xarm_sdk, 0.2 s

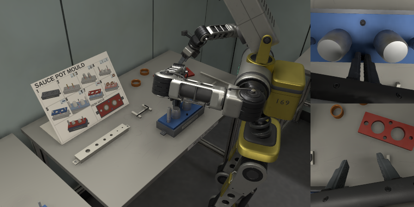R 419 -302 185, 46 -10 -88, -22 -98 0, 60. L 372 -59 66, 0 -1 -100, 55 84 -1, 8. Base. Camera 76 1055 944, 27 -75 -60, -94 -35 1
right.set_servo_cartesian([418.6, -302.5, 185.2, -180.0, -28.1, -12.4])
right.set_gripper_position(462)
left.set_servo_cartesian([371.5, -58.5, 66.4, -179.6, 0.0, 146.7])
left.set_gripper_position(65)
base.move(0.0, 0.0, 0.0)

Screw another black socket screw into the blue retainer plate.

right.set_servo_cartesian([418.7, -302.4, 184.7, -180.0, -28.1, -12.4])
left.set_servo_cartesian([373.2, -58.1, 66.4, -180.1, 0.2, 120.1])
left.set_gripper_position(4)
